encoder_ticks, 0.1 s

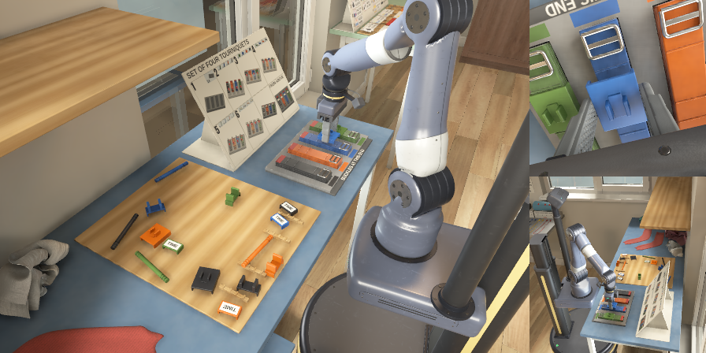R joints 42 18 103 0 59 -33, 325 -238 56, 0 0 -100, 16 99 0, 45. Torso joints 325. Base. Camera 138 769 698, 28 -73 -63, -93 -37 0
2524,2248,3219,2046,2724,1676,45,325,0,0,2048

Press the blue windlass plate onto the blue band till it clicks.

2524,2249,3219,2046,2724,1676,35,325,0,0,2048
